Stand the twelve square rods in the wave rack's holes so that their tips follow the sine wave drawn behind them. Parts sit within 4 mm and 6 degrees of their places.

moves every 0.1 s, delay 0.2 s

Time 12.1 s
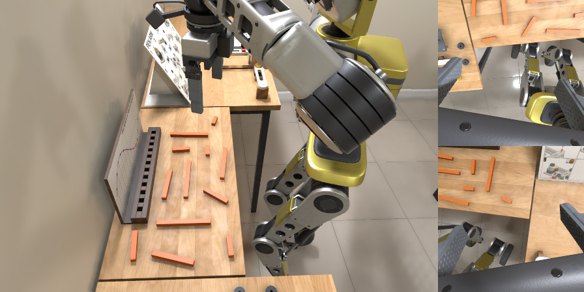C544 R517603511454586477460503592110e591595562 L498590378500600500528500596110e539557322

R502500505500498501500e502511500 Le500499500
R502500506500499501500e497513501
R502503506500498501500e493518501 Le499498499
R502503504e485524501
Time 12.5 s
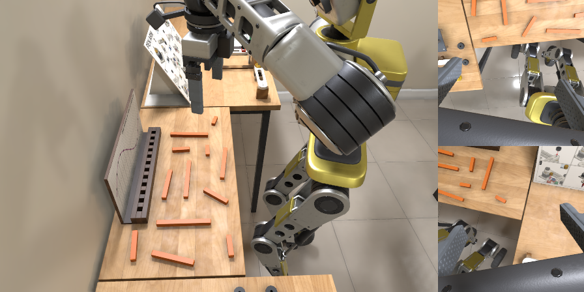C544 R518602516452584474454501589110e596598562 L498590378500600500528500596110e539557322

R501501505500499501500e483526500
R503503507500499501500e482531498
R504501508500499502500e476535495
R504502508500499502500e471537492
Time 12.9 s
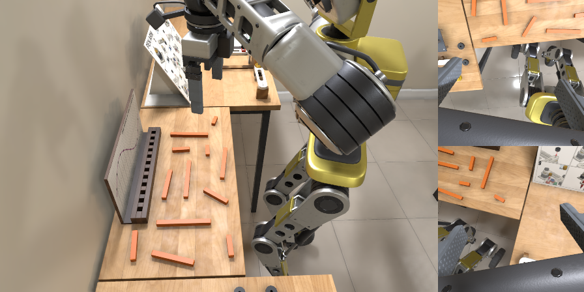C544 R519604518451583473452500588110e589609562 L498590378500600500528500596110e539557322

R502502505
Re493506497
hold
hold
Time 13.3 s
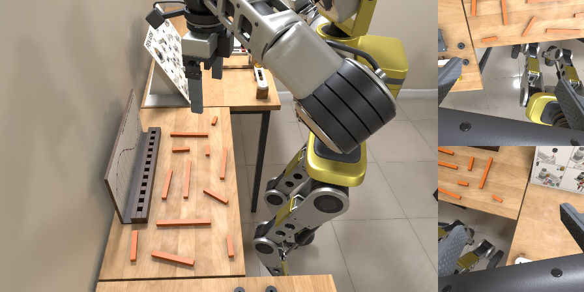C544 R521605521450582472451500587110e582619559 L498590378500600500528500596110e539556322

L501506498501497499500
L503512496502493497500
L504518493504489496500
L505522491504487495500
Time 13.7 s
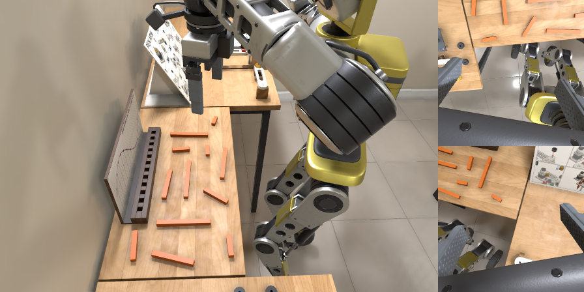C544 R521605521450582472451500587110e582619559 L498592377501600501525499597110e538559320

L506525488504485494500
L507526488505484494500e501540483
L506525490505486495500e503537486
L505522492504488495500e504531490
